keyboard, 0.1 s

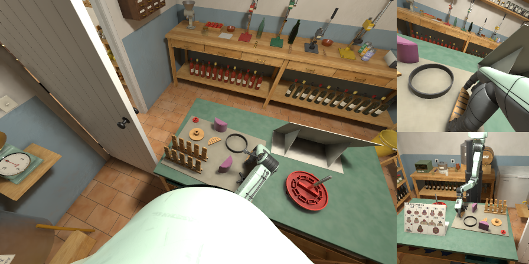R 319 846 442, -22 96 17, 63 0 78, 60, tips 19 2 149, 19 109 150, 8 53 77, -13 50 69. Base. Camera 895, 0 80 60, 100 0 0

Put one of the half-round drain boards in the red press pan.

> r2 x15 ring 0 2 -1
